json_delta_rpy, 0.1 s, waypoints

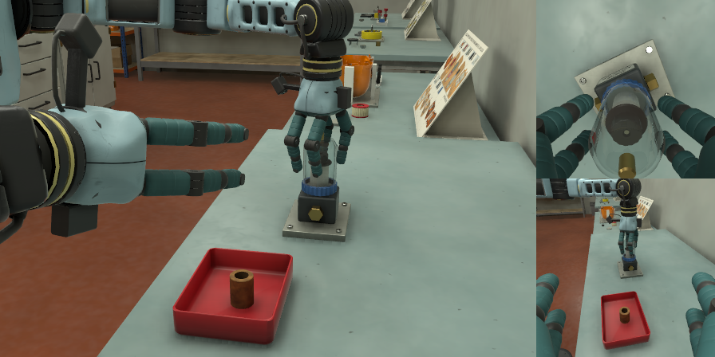R 572 -168 264, -2 97 -24, 100 2 -1, 112, tips 19 -66 131, 19 66 131, -19 66 131, -19 -66 131. L 575 277 111, 0 0 -100, 25 97 0, 55, tips 18 35 130, 19 -35 131, -19 -36 131, -19 35 131. Base. Camera 834 -560 410, -36 86 -35, 92 38 0

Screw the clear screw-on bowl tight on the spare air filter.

{"right": {"position": {"x": -0.1, "y": 0.1, "z": 0.1}, "rotation": {"roll": 0.0, "pitch": -0.1, "yaw": 0.0}}, "left": {"position": {"x": -0.2, "y": 0.4, "z": -0.1}, "rotation": {"roll": 0.0, "pitch": 0.1, "yaw": 1.7}, "grip": 0.50, "thumb": {"thumb_x": 0.0, "thumb_y": 0.2, "thumb_z": 0.0}, "index": {"index_x": 0.0, "index_y": -0.8, "index_z": 0.0}, "middle": {"middle_x": 0.0, "middle_y": 0.1, "middle_z": 0.0}, "ring": {"ring_x": 0.0, "ring_y": 1.1, "ring_z": 0.0}}, "base": {"forward": -0.6, "left": -0.4, "turn_left": 0.0}}
